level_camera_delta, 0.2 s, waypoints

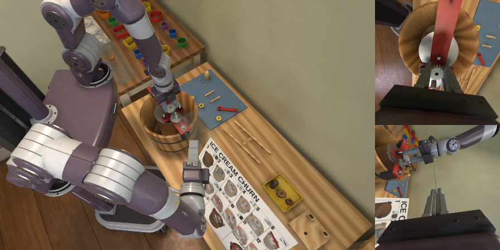R -33 684 338, 4 0 100, 0 -100 0, 3. L -134 815 580, 0 100 0, 84 0 55, 32. Base. Camera 1078, -6 86 51, 100 8 0

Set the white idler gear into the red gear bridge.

R500500500500500500497 L499511501500500500468 B500500500
